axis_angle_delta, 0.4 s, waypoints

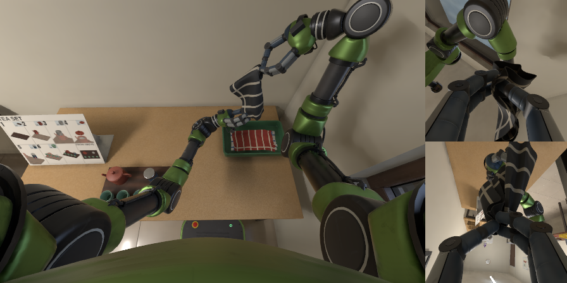R 548 -145 1320, -11 66 -74, -92 -35 -17, 0, tips 0 -4 140, 12 8 144, -12 7 144. L 503 -121 1134, -40 -65 65, 86 -51 0, 0, tips 0 6 145, 12 -4 147, -12 -5 147. Base. Camera 100 0 1655, 48 1 -88, 2 -100 0

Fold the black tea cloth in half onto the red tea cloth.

right position: 0.4 -0.8 -0.6; rotation: 0.12 -0.39 -0.92 4.1; thumb: 0.0 1.7 -1.0; index: 0.0 -1.8 -0.9; middle: 0.0 -1.5 -0.8
left position: 0.8 1.0 0.6; rotation: 0.21 -0.10 0.97 15.9; thumb: 0.0 -3.0 -2.1; index: 0.0 2.6 -1.6; middle: 0.0 2.4 -1.4
base: 0.0 0.1 0.0
